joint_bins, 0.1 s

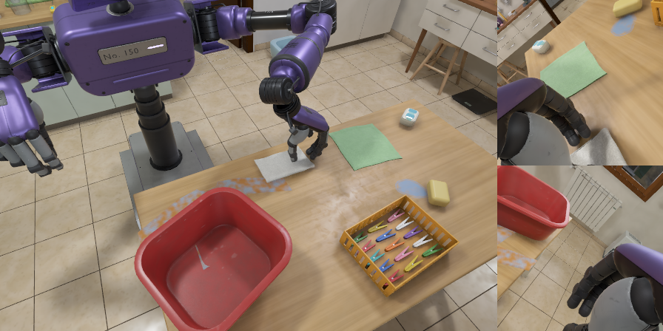R joints 122 62 -76 131 84 -95 68, 620 -339 1044, 0 0 -100, 100 0 0, 26, tips 26 56 218, 42 108 219, 11 108 219, -17 70 116, -37 68 105. L joints 119 48 -107 105 80 -109 141, 758 469 830, 1 -8 -100, -4 -100 8, 50, tips 26 -44 218, 41 -120 220, 11 -120 219, -17 -70 115, -37 -69 104. Torso joints 254. Camera 1395 -61 1681, -60 28 -75, 42 91 0

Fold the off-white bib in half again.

128 128 128 128 128 128 128 40 128 128 128 128 128 128 128 128 128 128 128 128 128 128 128 128 128 128 128 128 128 128 76 128 128 128 128 128 128 128 128 128 128 128 128 128 128 128 128
